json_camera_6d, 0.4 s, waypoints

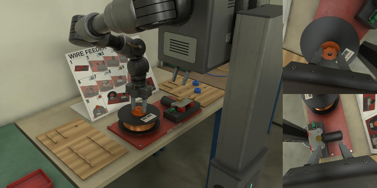R 194 -66 1371, -31 94 13, -70 -32 64, 56. L -11 67 1216, 1 89 46, 88 21 -43, 45. Base. Camera 731, -1 -89 -46
{"right": {"position": [0.194, -0.066, 1.371], "rotation": [-0.642, -0.112, -0.758, -0.699, -0.320, 0.639], "gripper": 0.056}, "left": {"position": [-0.011, 0.067, 1.216], "rotation": [0.484, -0.409, 0.774, 0.875, 0.214, -0.434], "gripper": 0.045}, "base": [0.000, 0.000, 0.000]}

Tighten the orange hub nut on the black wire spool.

{"right": {"position": [0.194, -0.066, 1.371], "rotation": [-0.642, -0.112, -0.758, -0.699, -0.319, 0.639], "gripper": 0.056}, "left": {"position": [-0.011, 0.068, 1.215], "rotation": [0.997, -0.049, 0.060, 0.076, 0.458, -0.886], "gripper": 0.035}, "base": [0.000, 0.000, 0.000]}
